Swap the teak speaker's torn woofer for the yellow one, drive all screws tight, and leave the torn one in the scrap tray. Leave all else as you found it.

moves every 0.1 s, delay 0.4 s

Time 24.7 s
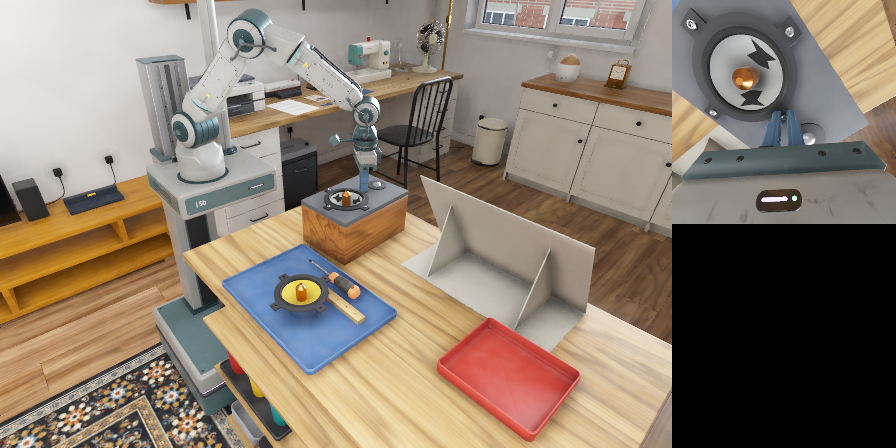C532 R524645528500600499469501595008e444539533

R498501498501446500500
R498501498500445500500e510518485
R498501498500445500500
R498501498500445500500
R498501498500445500500
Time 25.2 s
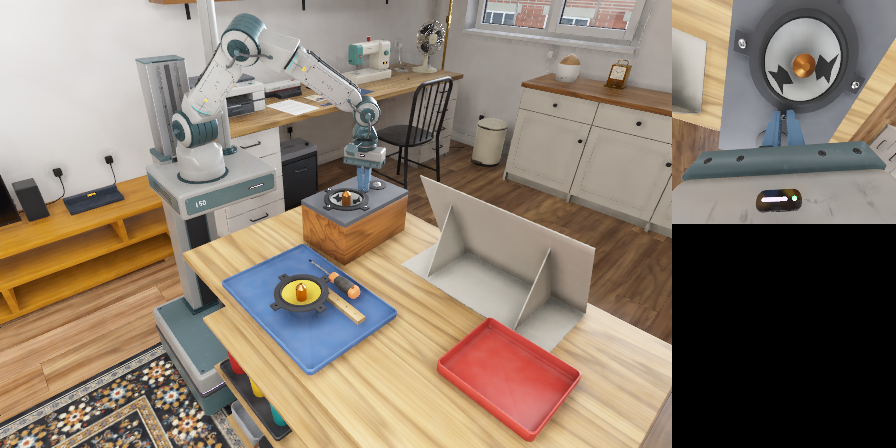C532 R525645528501600499402501521008e442543524

R498501498500446500500
R499501498500450500500
R499501498500468500500
R499501498500493500507
R499501498500522500500
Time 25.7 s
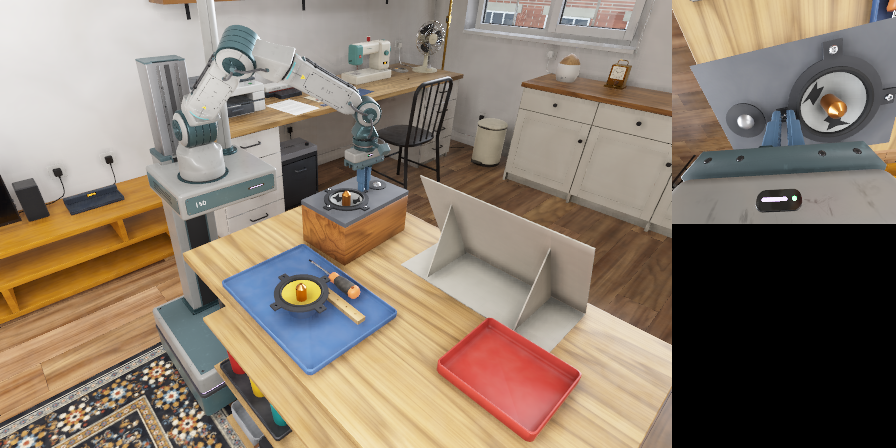C532 R524645529501600500433501426008e440548514

R499501499500544500500
R499500500500553500500
R499500500500555500500
R498501499500555500500
R498501499500555499500
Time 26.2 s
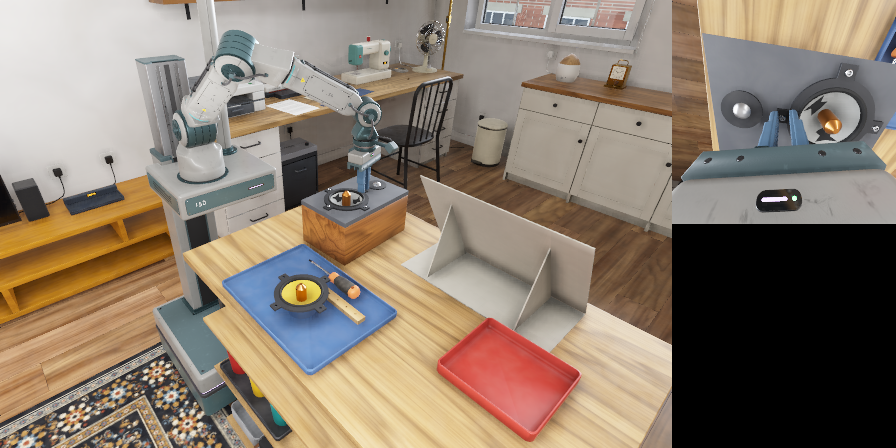C532 R524645528501600500429501430015e440548514

R499500500500555499500
R499500500500555500500
R499500499501555500500
R499500499501554500500
R498501499500554500500e517504519
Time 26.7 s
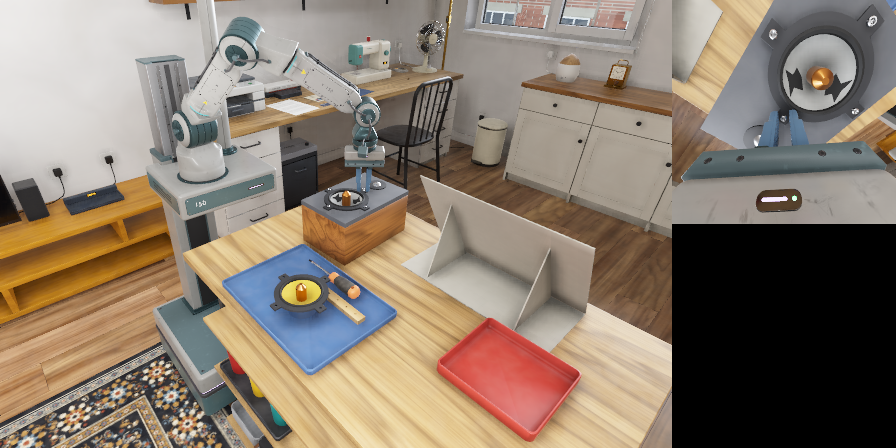C532 R524645528501600499407501537015e442542524

R499501499500555500500
R498501499500555500500
R498500499500555500500
R499501499500554500500
R499501499500554500500
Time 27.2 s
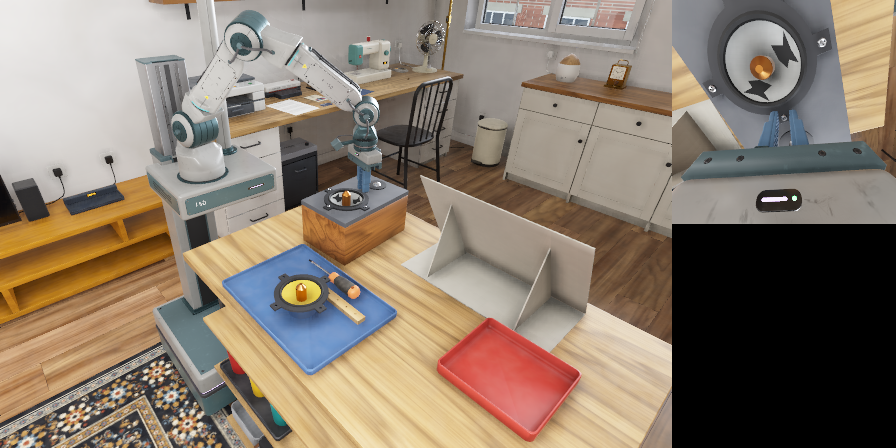C532 R524645528500600499475501597015e444539533

R499501499501555500500
R499500499501555500500
R499500499500555500500
R499501499500554500500
R498501499500554500500
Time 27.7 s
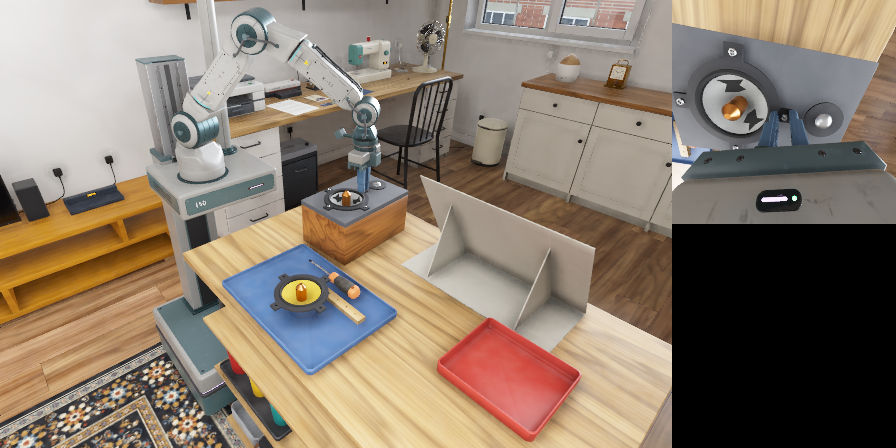C532 R523645528499600500571501571015e447538542

R498501498500555500500
R499501499500555500500
R499501499500554500500
R499500499500554500500
R498500499500555500500
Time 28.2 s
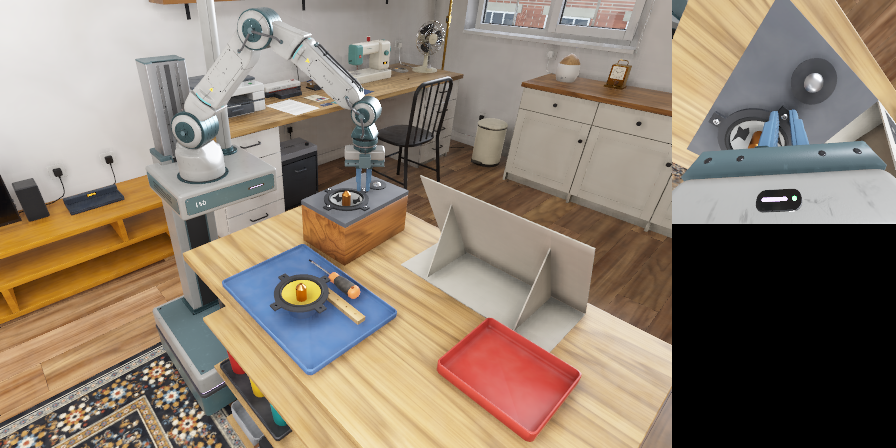C532 R523645528499600501597501474015e450538550

R498501499500555500500
R499501499500551500500
R499501499500532500500
hold
hold
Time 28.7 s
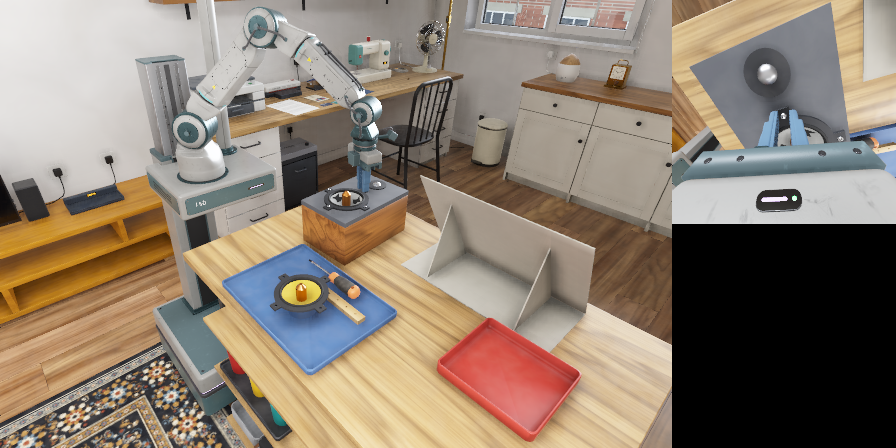C532 R523645529500600501527501404015e452539559

hold
R499501499500477500492
R499501499500454500500
R499501498500445500500
R499501498500445500500
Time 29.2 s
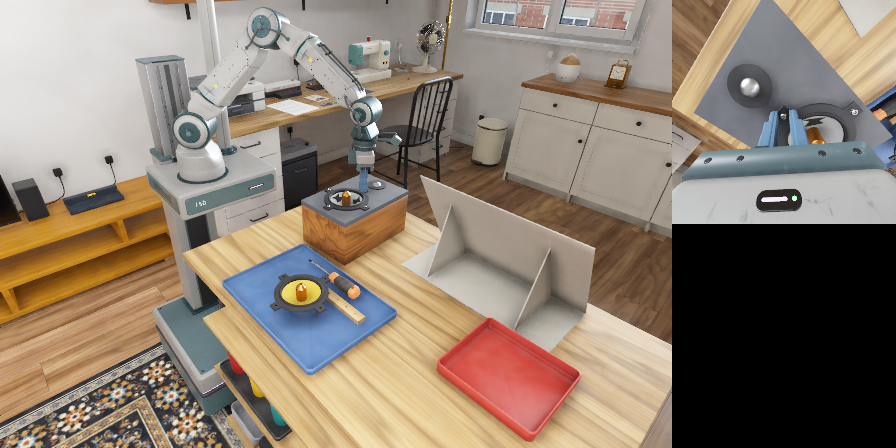C532 R524645529500600501499501400015e453539561

R499501499500445500500
R499501499501445500500
R499501499501445500500
R498501499500446500500
R498501499500446500500
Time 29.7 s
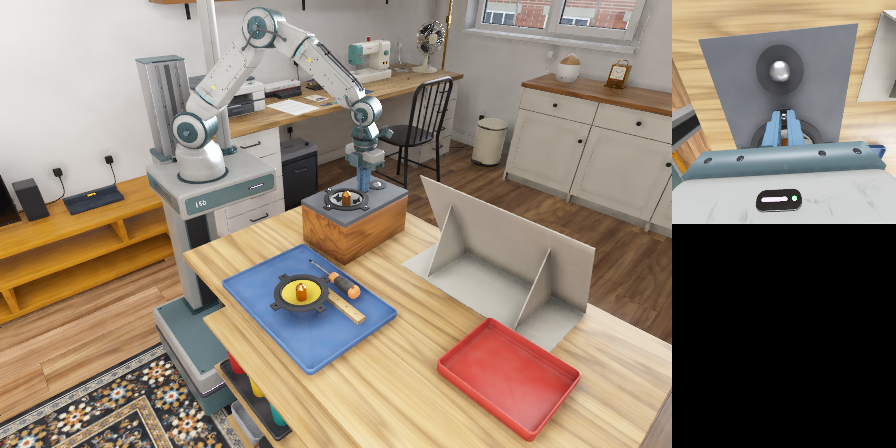C532 R523645529499600500582501442009e451538554

R498501499501445500500
R498501499501445500500
R498501499500445500500e507510487
R498501499500445501500
R498501499500446501500
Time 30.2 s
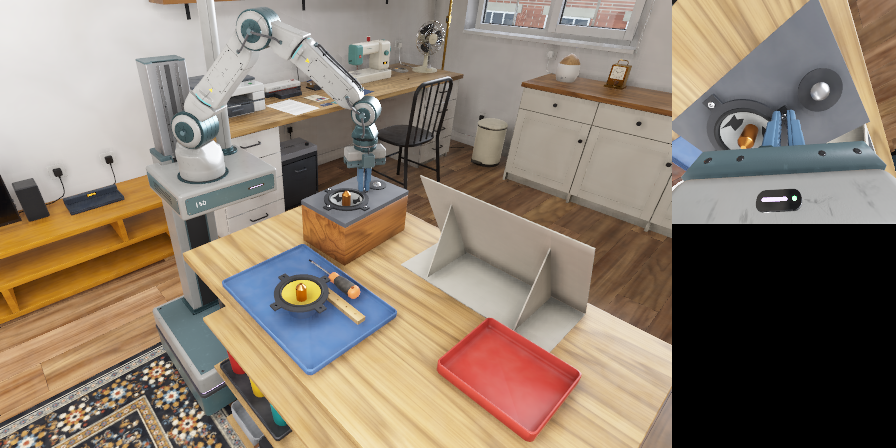C532 R523645528499600500586501551009e448537545

R497501499500446500500
R497501499500445500500
R497501499500445501500
R498501499500445501500
R498501499500445500500
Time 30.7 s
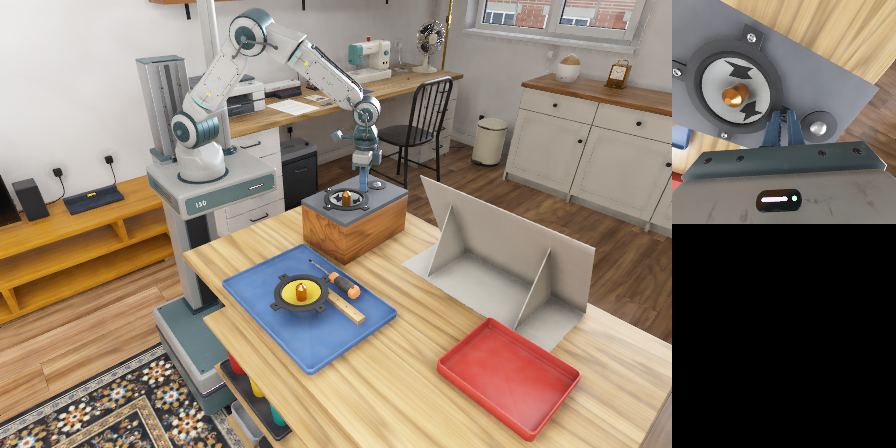C532 R524645528500600499510501599009e445539536

R498501499500446500500
R498501498500446500500
R498501498500445501500
R498501498500445500500
R498501498500445500500
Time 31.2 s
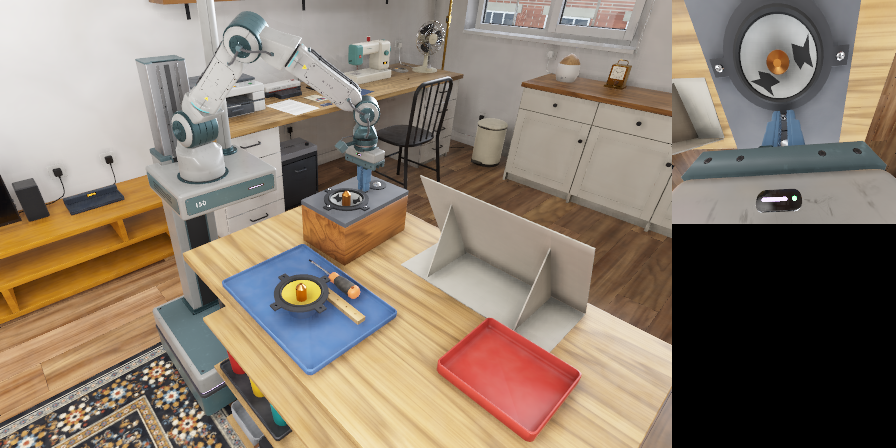C532 R525645528501600498419502559008e443541528

R498501498500445500500
R499501498500446500500e512521486
R498501499500446500500
R498501499500449500500
R498501499500468500500
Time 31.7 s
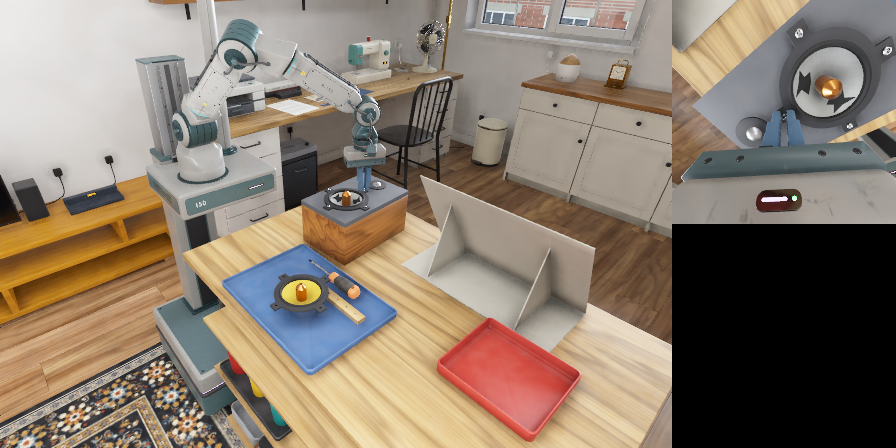C532 R525645529501600500413501450009e441545518

R498501498501493500506
R498502498501522500500
R499502499500544500500
R499500500500553500500
R499500500500555500500
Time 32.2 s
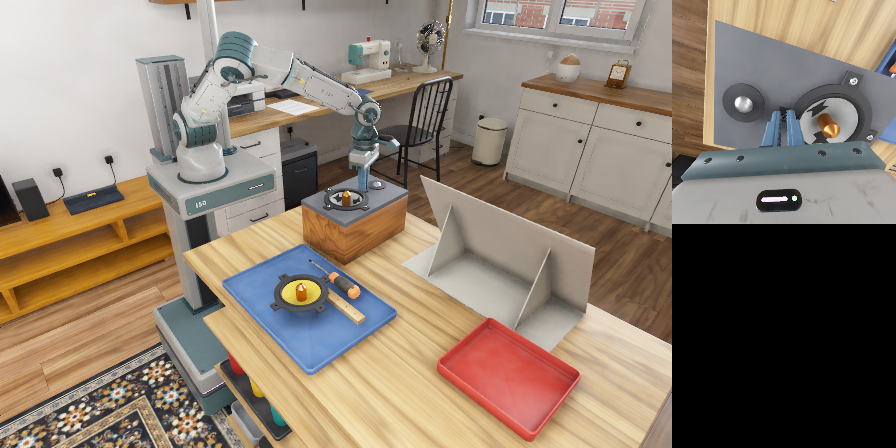C532 R524645529501600500454501411015e439550511

R499500499500555500500
R500500499500555500500
R499500499500555500500
R498501499500555500500
R498501499500554500500
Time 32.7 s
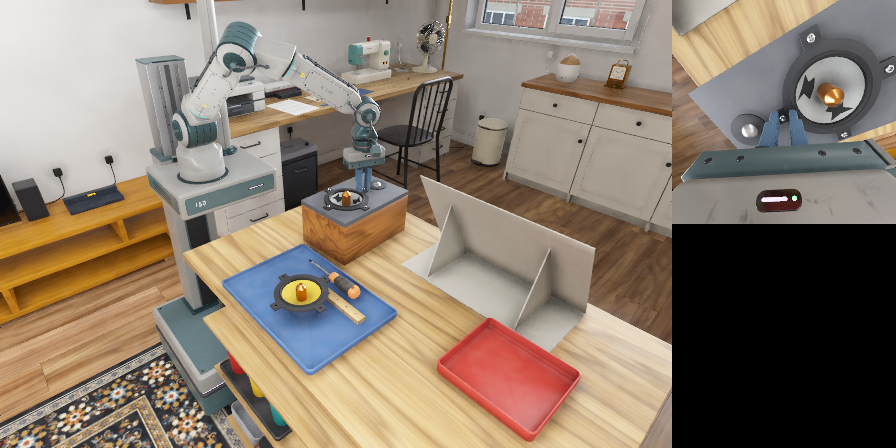C532 R525645528501600499400501496015e441545520

R499500499500554500500
R499500499501555500500
R499501499500555499500
R499501499500554500500
R498500500500554500500
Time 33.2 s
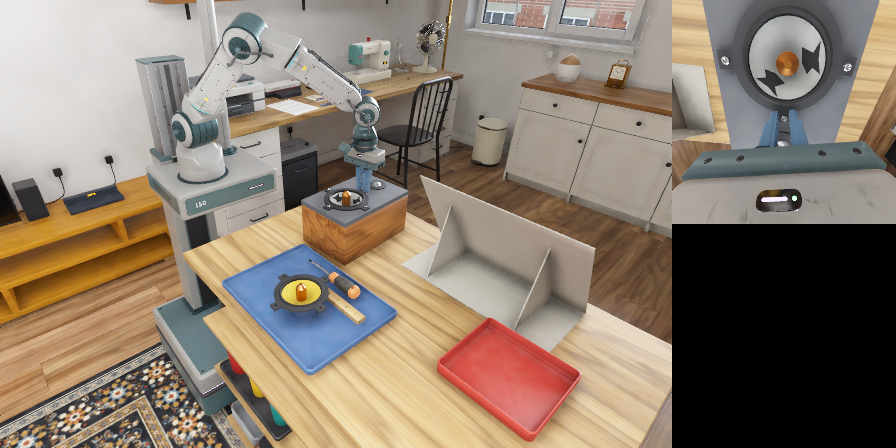C532 R524645528500600498437501578015e444540530

R498500499500555500500
R499501499500555500500
R500501499500555500500
R499501499500555500500
R498500499500554499500e514506517
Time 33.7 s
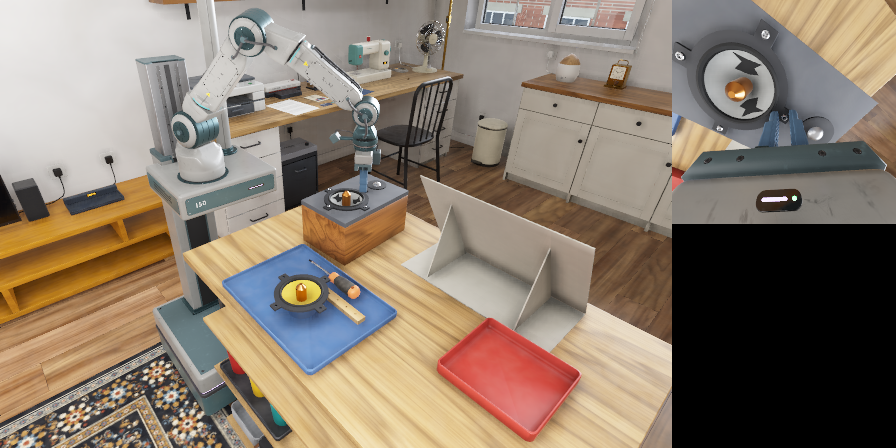C532 R523645528499600499536501593015e446538539

R498501499500554499500
R498501498501555500500
R499501499501555500500
R499501499500555500500
R499501499500554500500
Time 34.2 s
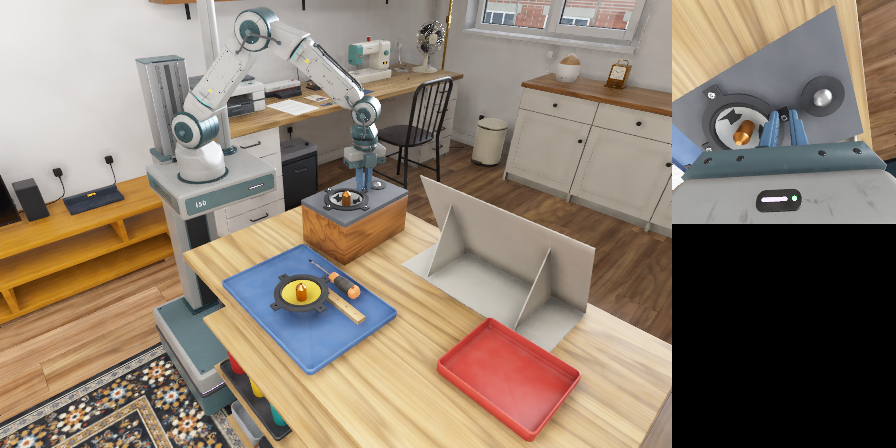C532 R523645528499600500599501516015e448537547

R499501499500554500500
R498501499500555500500
R498501500500555500500
R499501500500551500500
R499501499500531500500
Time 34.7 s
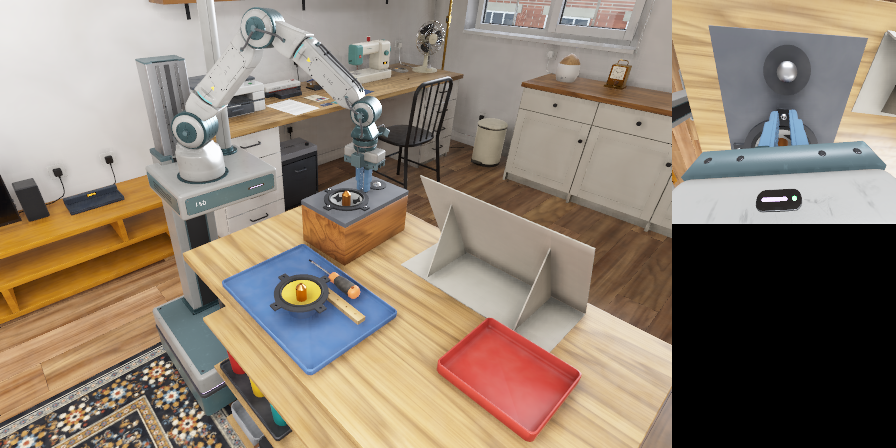C532 R523645529500600501555501417015e451538555

R499501498500511500500
hold
hold
R499501500500476500493
R499501499500453500500
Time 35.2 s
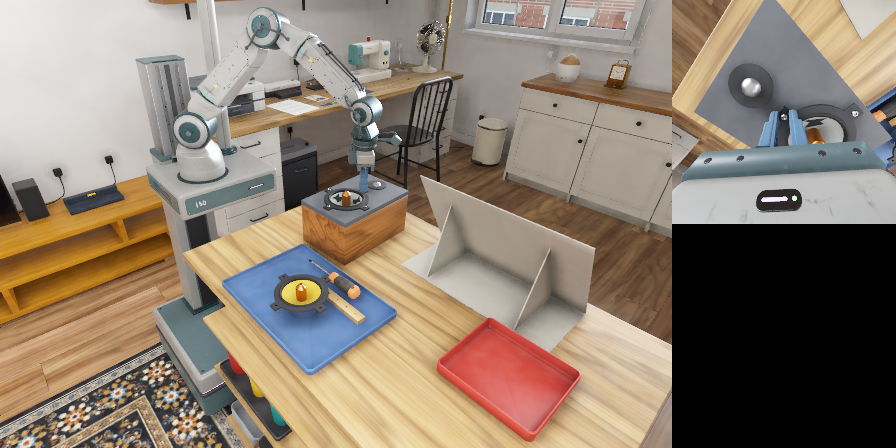C532 R524645529500600501498501400015e453539561

R498500498500445500500
R498500498500445500500
R498500498500445500500
R498500499500445500497
R498501499500446500505
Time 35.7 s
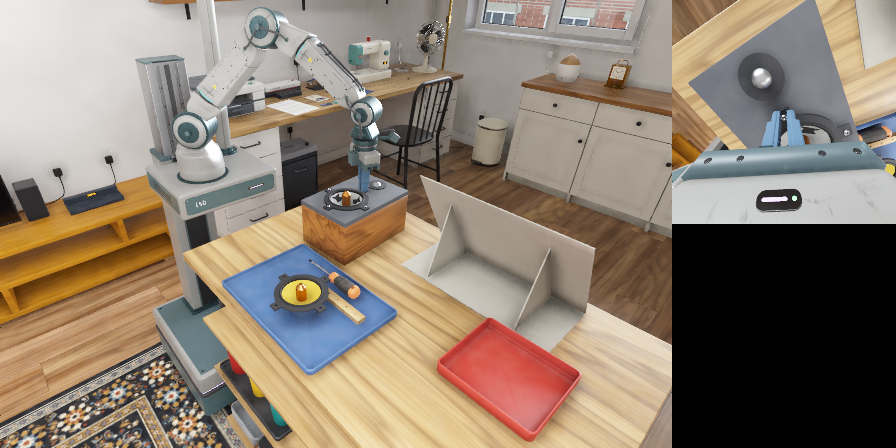C532 R524645529500600501552501414008e452538556

R498501499501446500500
R498501499501445501500
R498501498500445501500
R498500498500445500500
R498500499500445500500
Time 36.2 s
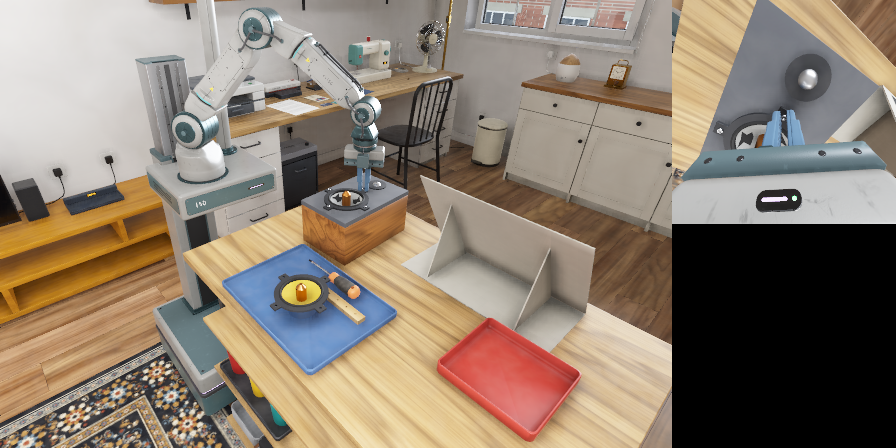C532 R523645528500600500600500501008e449537548

R498500499500446500500
R498500499500446500500
R498500499500445500500
R498500499500445501500
R498500499500445501500
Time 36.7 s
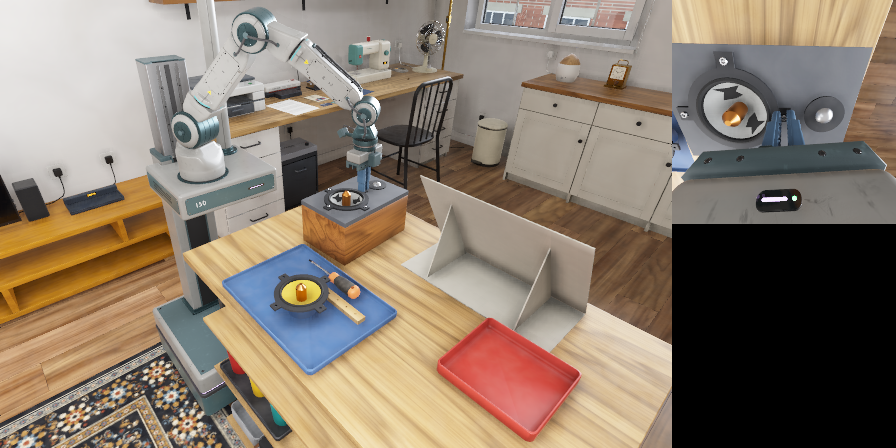C532 R524645528499600499549501587008e446538540

R498500499500445500500
R498501499500445500500e508514485
R498501498500446500500
R498501498501446500500
R498501498500445500500
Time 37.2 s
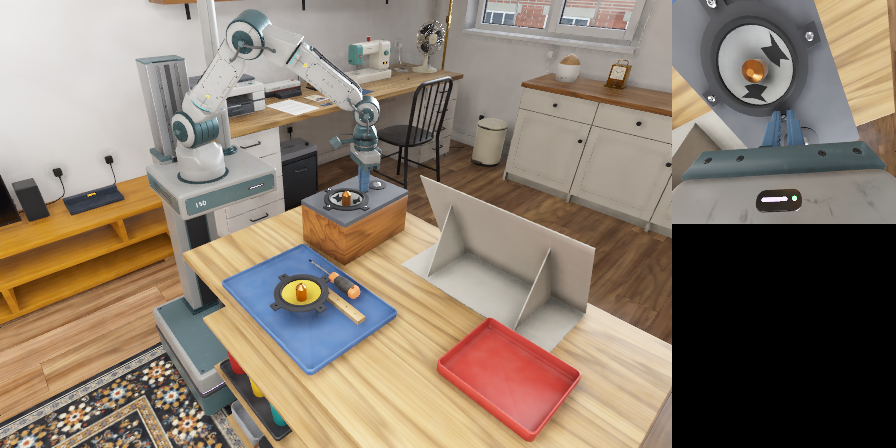C532 R524645528501600498441502581008e444540531

R498501498500445500500
R499501498500446500500
R499501498500446500500
R498501498500445500500
R498501499500445500500
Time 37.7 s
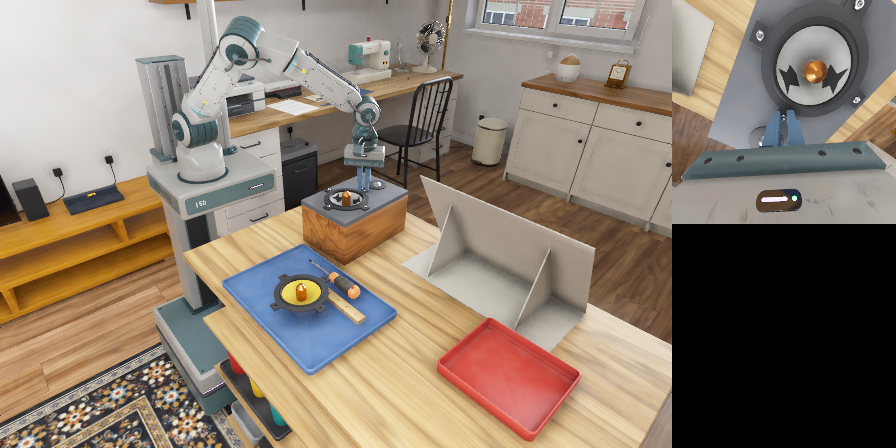C532 R525645528501600499400501500008e441544521

R498501499500449500500
R498501499500468500500
R498501499500493500515
R498501498500522500506
R498502499501544500500
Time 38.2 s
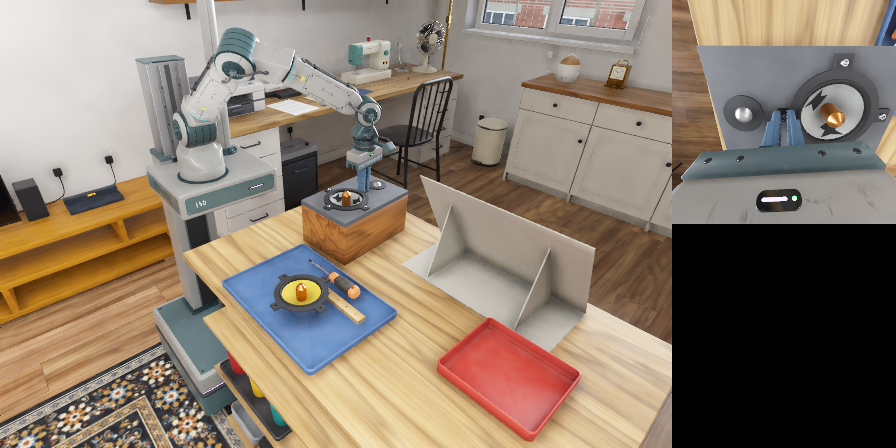C532 R524645529501600500453501412008e440550512

R499501500500553500500
R499500500500555500500
R499499500500555500500
R498500499500555500500
R499500499500555499500
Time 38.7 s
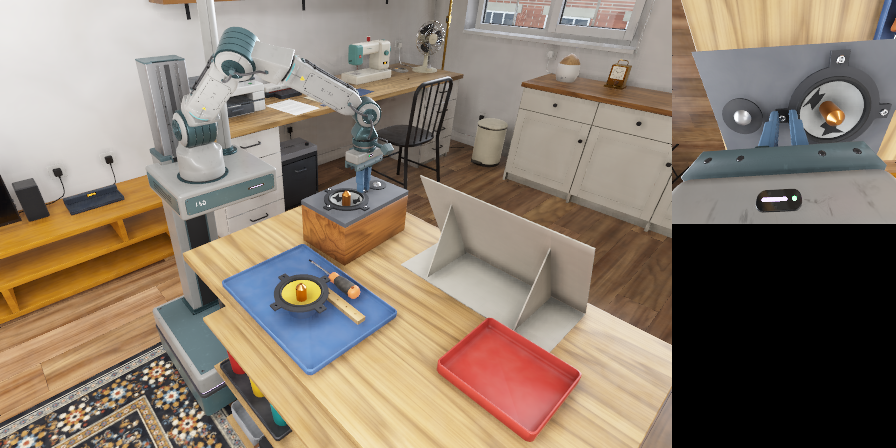C532 R524645528501600500416501446014e440547516

R498500499500555500500e516502519
R498500499500554500500
R499501498500554500500
R499501500501555500500
R499501500501555500500
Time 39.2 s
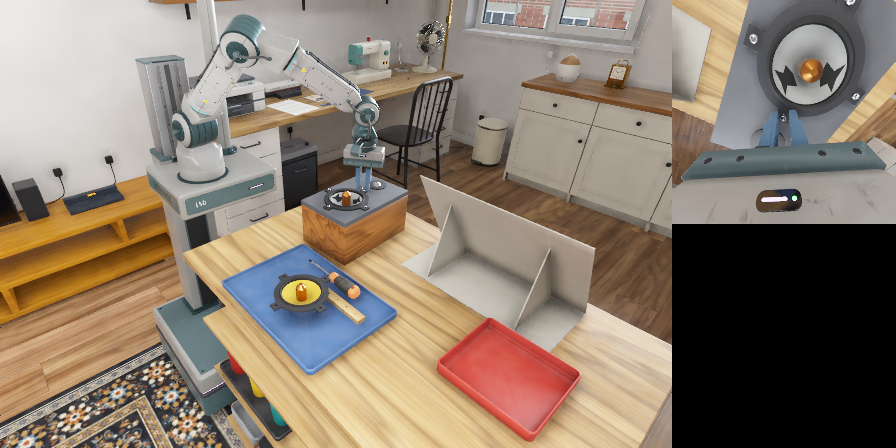C532 R524645528501600499411501546014e442542526

R499500499500555500500
R499500499500554500500
R499501499500554500500
R499501498500555500500
R499500499500555500500
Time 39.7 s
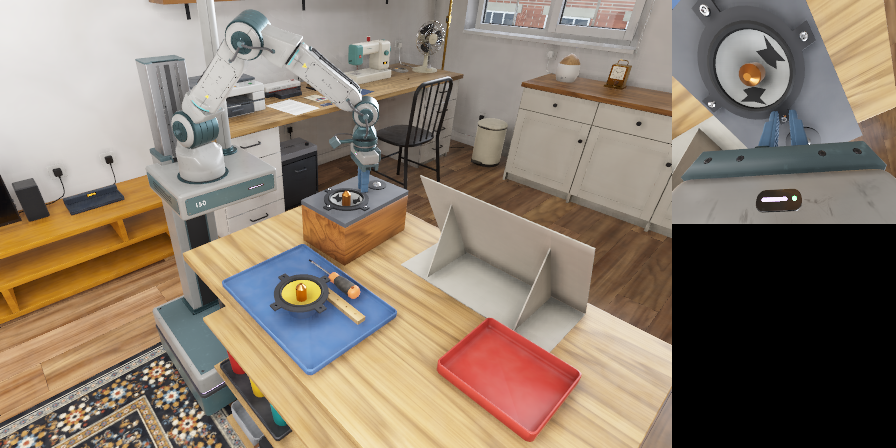C532 R524645528499600499495501600014e445539535

R499501499500555500500
R499501499500554500500
R499501499500554500500
R499501499500555499500
R499501499500555499500
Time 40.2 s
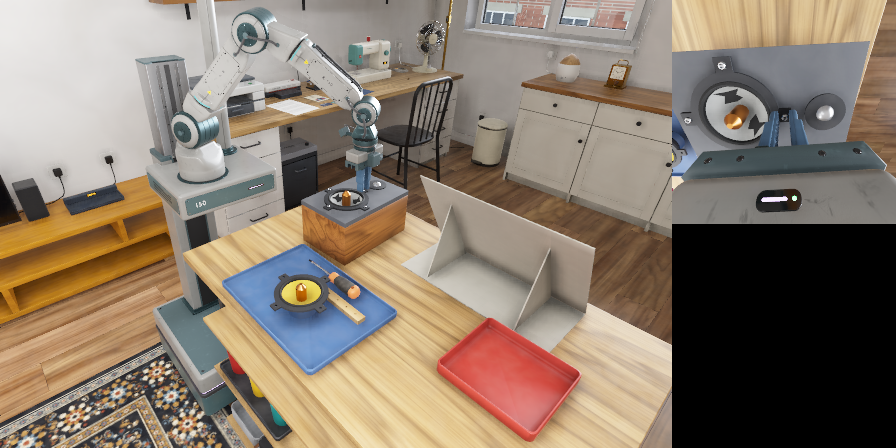C532 R523645528499600500584501554014e447538543

R499501499500555500500
R499501499500554500500
R499501499500554500500
R498501499500551500500
R498501499500532500500
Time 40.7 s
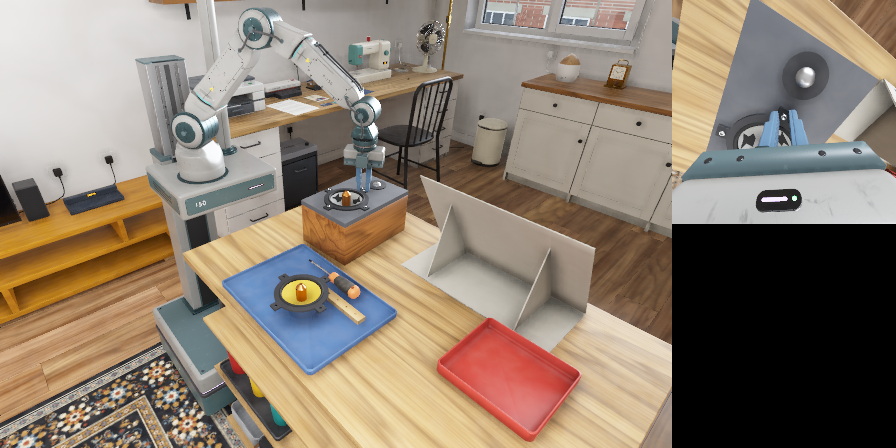C532 R523645529500600501589501455014e450538552

hold
hold
hold
R499501499500477500493
R499501499501454500500
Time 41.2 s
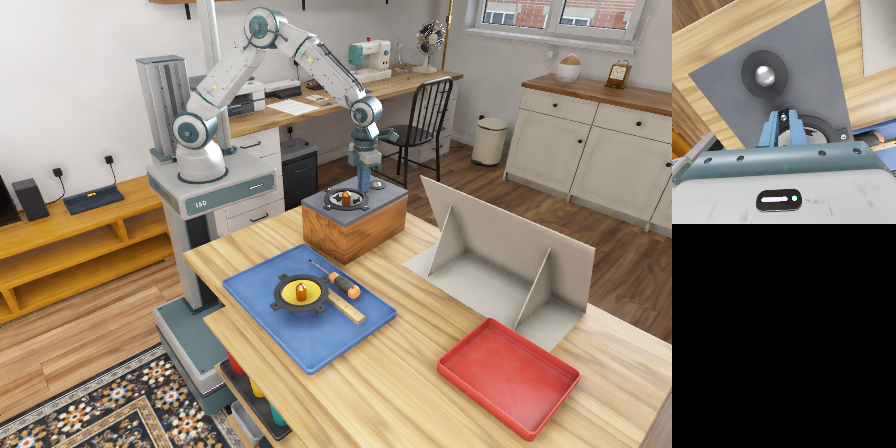C532 R524645529500600501539501408014e452538558

R499500499501446500500
R499500499500445500500
R499500499500445500497
R499500499501445500505
R499500499501445500500
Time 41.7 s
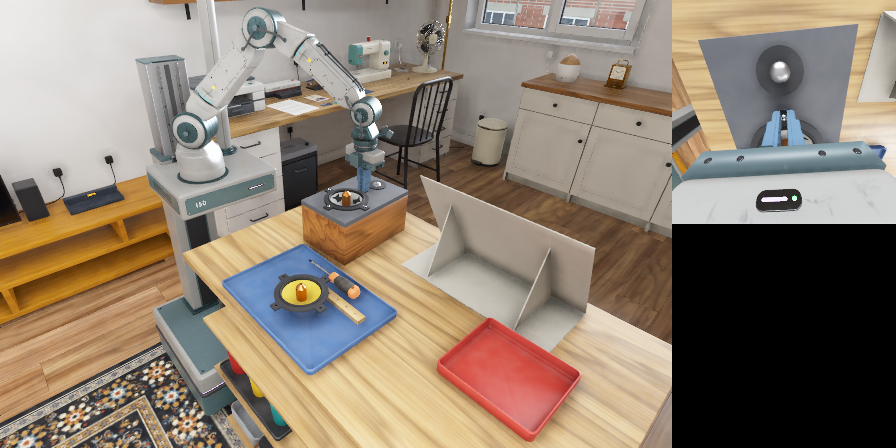C532 R523645529499600501582501442008e451538553

R499500499500445500500
R499500499500446500500
R499500499500446500500
R499500499500445500500
R498500499501445500500
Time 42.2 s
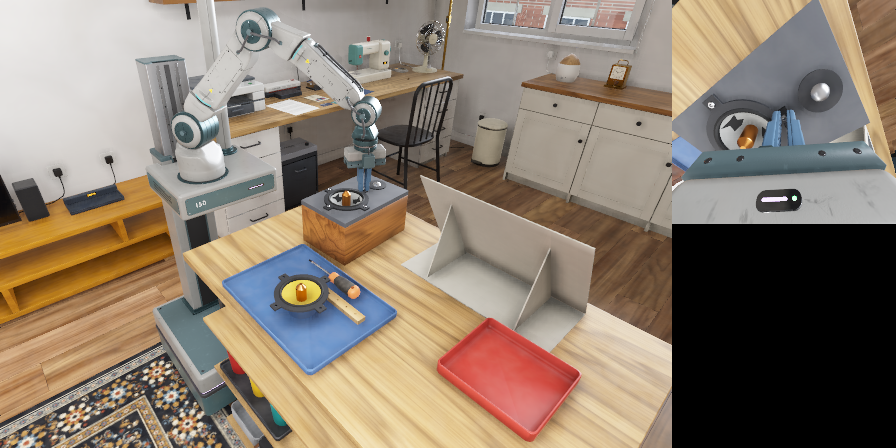C532 R523645528499600500591501542008e448538545

R498500499501445500500e507511485
R498500499500445500500
R498500498500446500500
R499500498500446500500
R499500498500445500500
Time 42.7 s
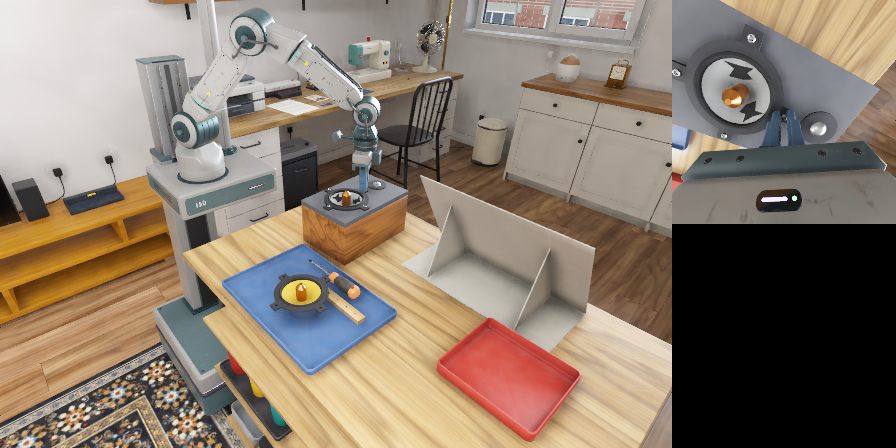C532 R524645528500600499499501600008e445539536

R499500499500445500500
R499500499500445500500
R499500499500445500500
R499500499501446499500
R498501499501446500500
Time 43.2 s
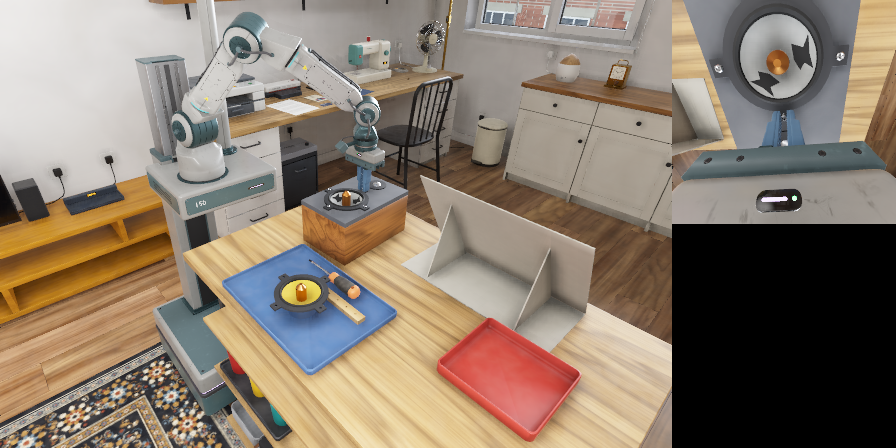C532 R524645528500600499419501559008e443542527

R498502498500445500500
R498502498500445500500
R499501499500445500500
R499501499500449500500
R499500499501469500500e513517494
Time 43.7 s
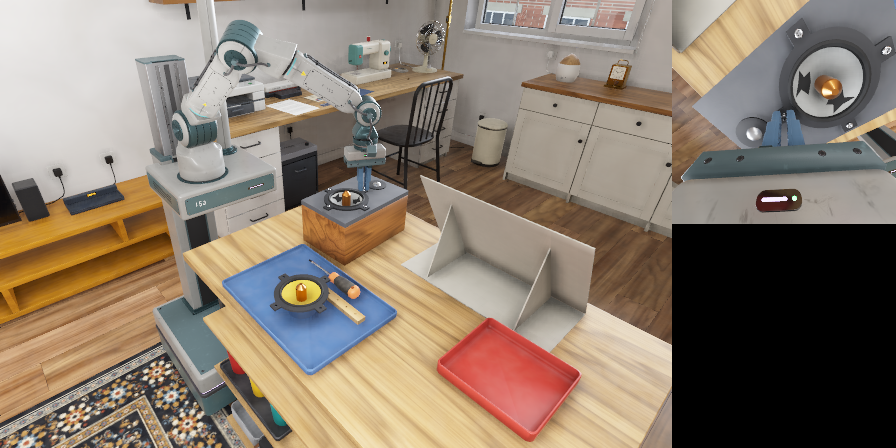C532 R525645529501600500409501460008e441546518

R499499499501489500500
hold
hold
hold
R499491499
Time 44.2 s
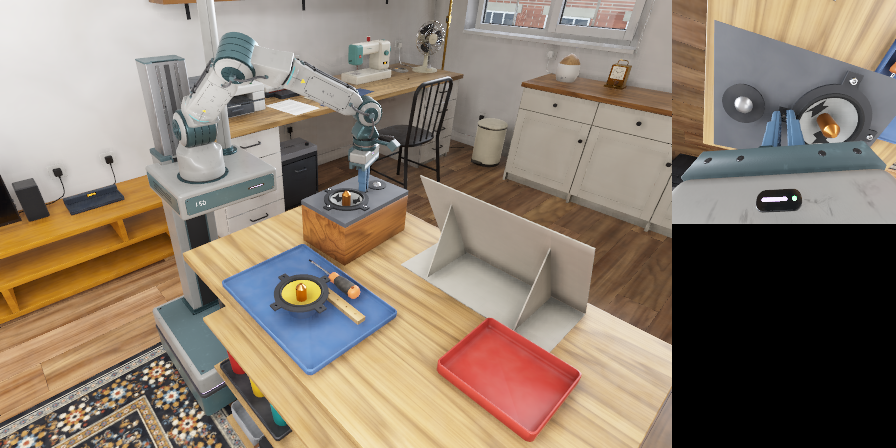C532 R524644529501600501456501410008e440551511

R499480498
R497471495
R493469489500501500500
R485478475500507500500
R478490461500514500500
R475499453501522500500
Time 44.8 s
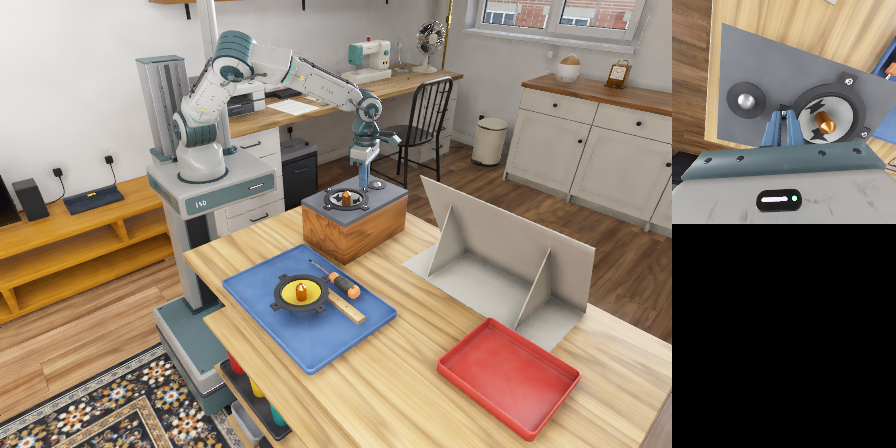C532 R524637528501600501456501410008e437548512

R474501453500528500500
R474502454500531500500
R474501455500531500500
R474502454500531500500
R474501455500531500500
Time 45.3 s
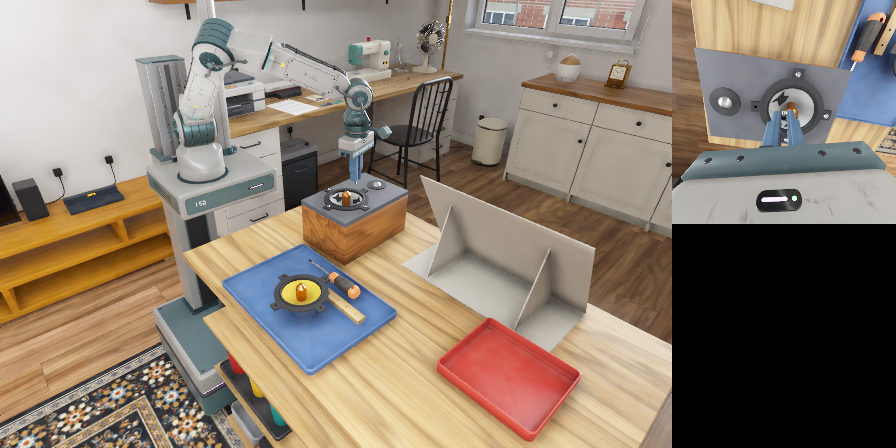C532 R515630511501600501435501424008e425542510

R474500455500531500500
R474500453500531500500
R474502453500531500500
R473504454500531501500
R474503454500531501500
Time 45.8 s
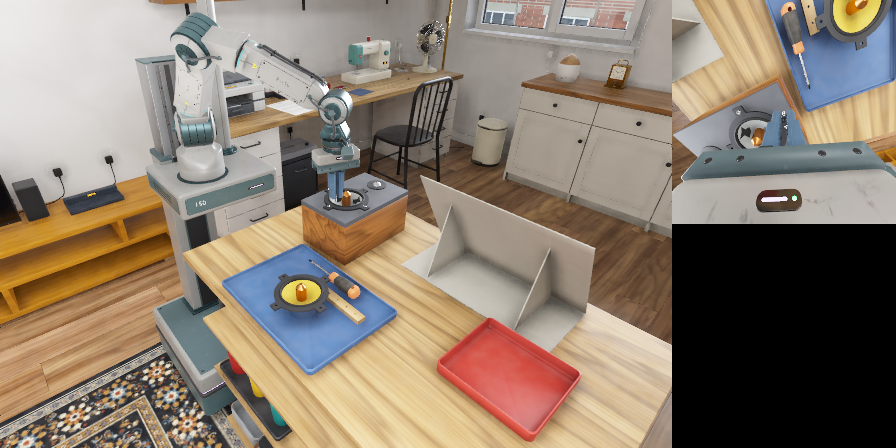C532 R501630487501600500403501474008e417540508

R475503454500531500500
R474506455499531500500e503509492
R474510456499531500500
R476515456500531500500
R479521459500531500500
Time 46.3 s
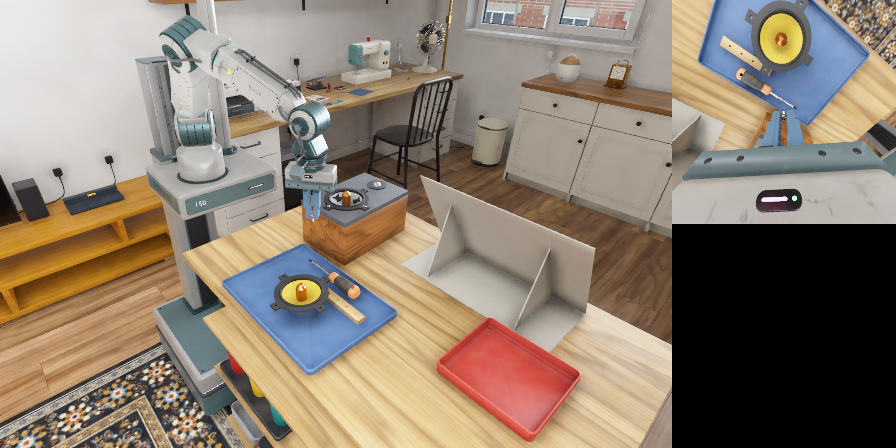C532 R487631461501600500406501533008e413543503

R481526464500531500500
R483529470500531500500
R487531476499531500500
R492530482499531500500
R494527488500531500500
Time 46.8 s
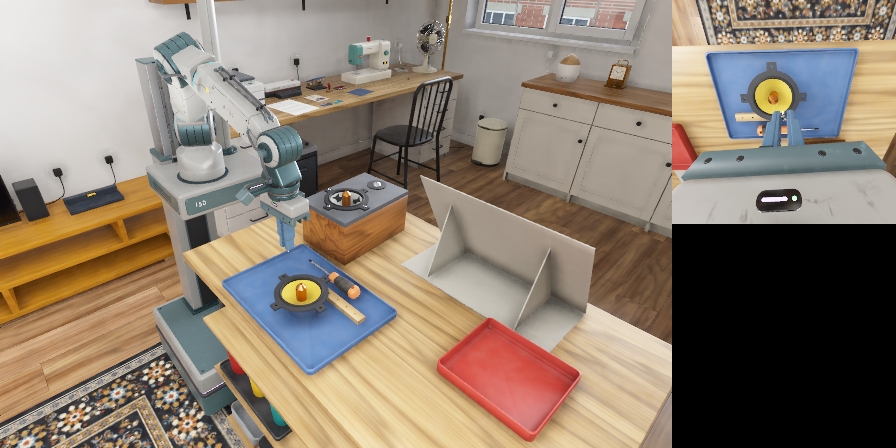C532 R474639438500600499441501581008e412552494

R496524492500530500500
R498520496500525500500
R499516498500518500500
R499509499500509500500
hold
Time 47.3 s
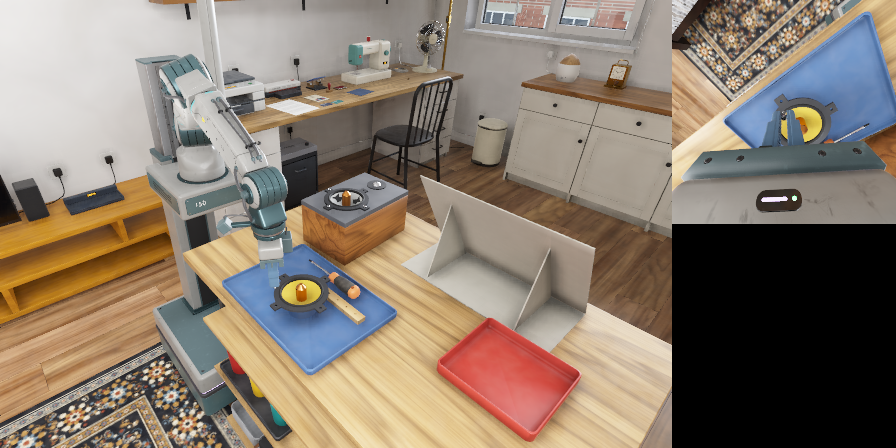C532 R468654428499600499497501600008e416561489

hold
hold
R499502499
R500504499
R500506498
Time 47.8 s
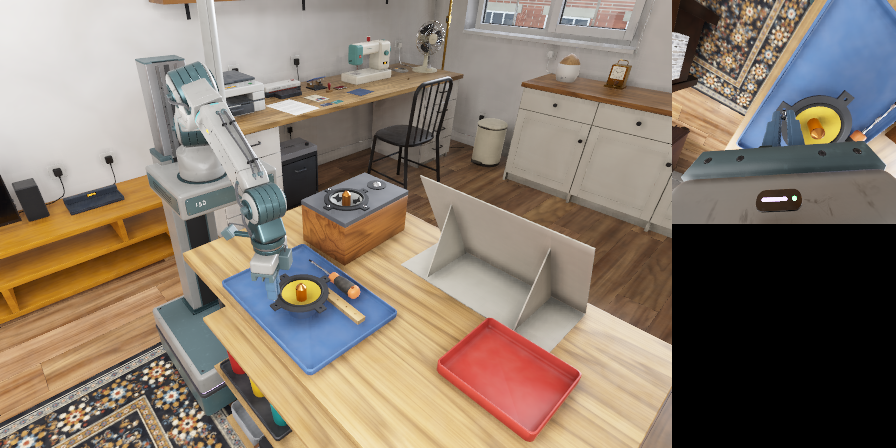C532 R468659428499600499519501598008e418562489

R500507498
R500507499
R500505499
R499504499
R499503499
R499503499
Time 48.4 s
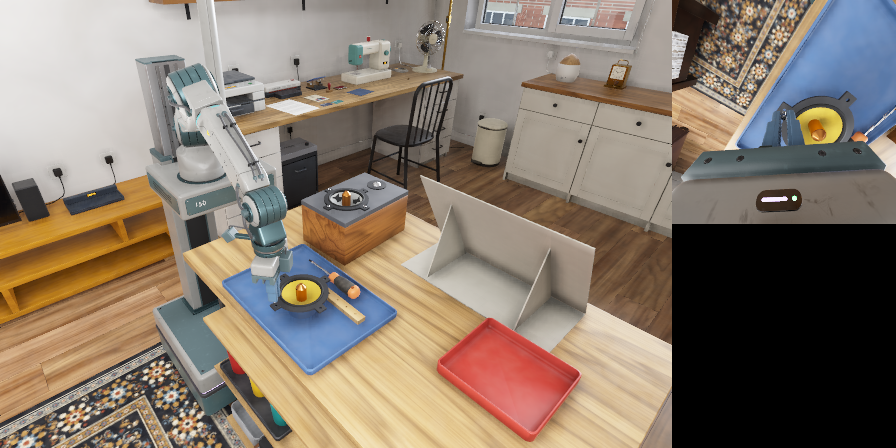C532 R468661427499600499519501598008e418564488

R500504499
R500505499
R500506499
R499506499
R499506499
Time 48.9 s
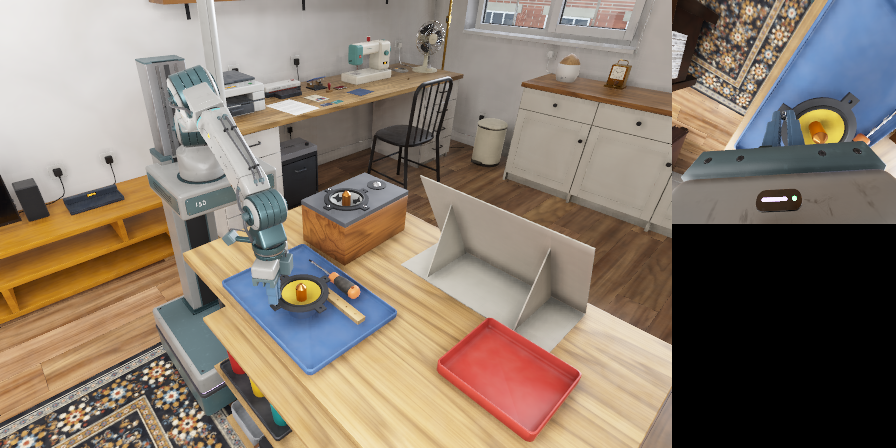C532 R468663427499600499519501598008e418564488

R499506499
hold
R499502499500500500514
R499501499500500500506
hold
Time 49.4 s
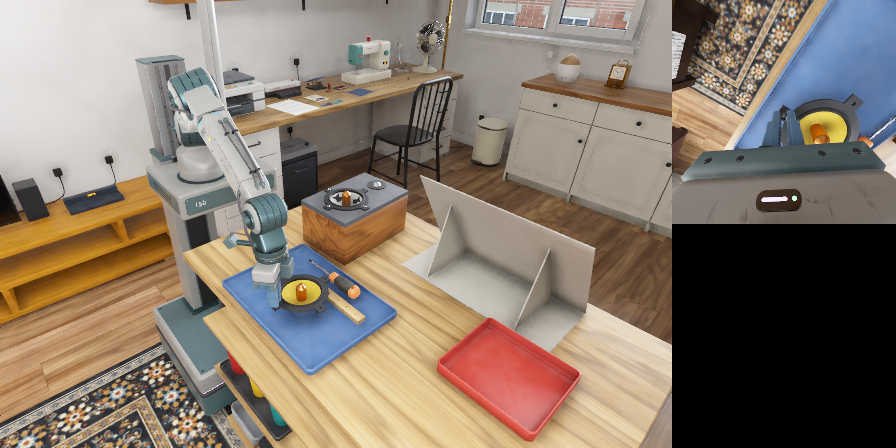C532 R468665427499600499519501598008e419565487

hold
hold
hold
R500491499
R501480500500502500500
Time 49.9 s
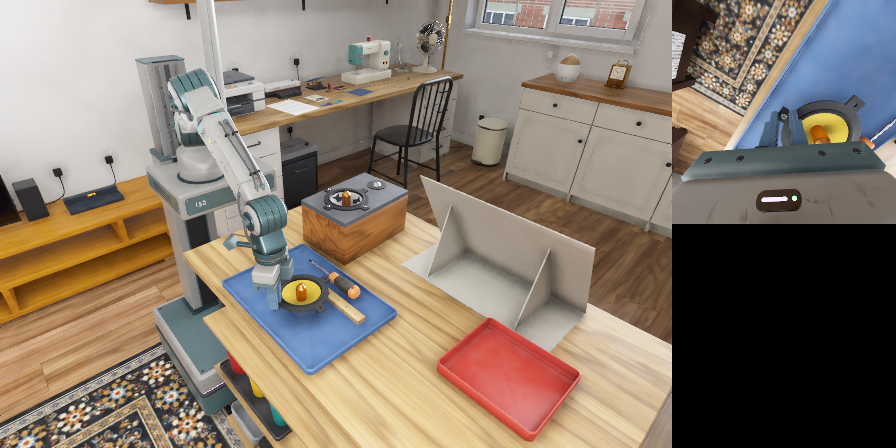C532 R468666427499600499519501598014e419566487

R503470504500508499500
R507465509500516500500
R512461516500526500500
R516460522501534500500
R518463527501537500500
R521470530501537500500
